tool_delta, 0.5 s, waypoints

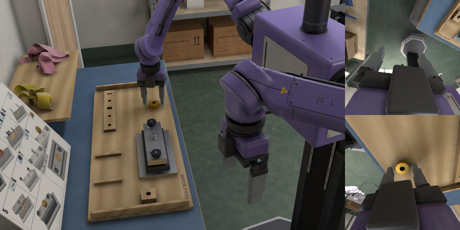R -108 797 1252, 0 100 0, -100 0 10, 52. L 107 568 593, 0 100 0, -35 0 94, 94. Base. Camera 837, -3 57 82, 100 5 0

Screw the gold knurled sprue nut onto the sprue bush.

R500500509500500500500 L500500500 B500500500
